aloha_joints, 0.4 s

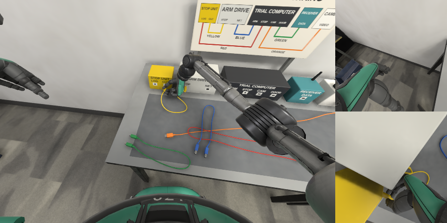R joints 60 8 -49 51 60 -77 132, 619 9 43, 19 84 -51, -16 -48 -86, 8, tips 15 34 124, 24 57 125, 6 56 125, -10 42 57, -22 41 52. L joints 85 99 -74 124 -105 75 -102, 417 403 239, 3 -33 -95, -69 -70 21, 96, tips 15 12 123, 21 -106 124, 4 -106 125, -13 -107 122, -28 -104 102. Torso joints 282. Base. Head 0 49. Camera 115 0 527, 59 0 -80, 0 -100 0
[1.483, 1.731, -1.283, 2.157, -1.832, 1.307, -1.773, 1.00, 0.015, 0.012, 0.123, 0.021, -0.106, 0.124, 0.004, -0.106, 0.125, -0.013, -0.107, 0.122, -0.028, -0.104, 0.102, 1.047, 0.145, -0.847, 0.885, 1.048, -1.345, 2.299, 0.08, 0.015, 0.034, 0.124, 0.024, 0.057, 0.125, 0.006, 0.056, 0.125, -0.010, 0.042, 0.057, -0.022, 0.041, 0.052, 0.282, 0.000, 0.000, 0.000, -0.001, 0.849]

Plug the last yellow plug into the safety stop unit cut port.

[1.483, 1.730, -1.283, 2.156, -1.832, 1.308, -1.773, 1.00, 0.015, 0.012, 0.123, 0.021, -0.106, 0.124, 0.004, -0.106, 0.125, -0.013, -0.107, 0.122, -0.028, -0.104, 0.102, 1.017, 0.165, -0.850, 0.952, 1.040, -1.354, 2.331, 0.22, 0.015, 0.029, 0.125, 0.024, 0.066, 0.125, 0.006, 0.064, 0.125, -0.010, 0.040, 0.065, -0.021, 0.039, 0.059, 0.282, 0.000, 0.000, 0.000, -0.002, 0.847]
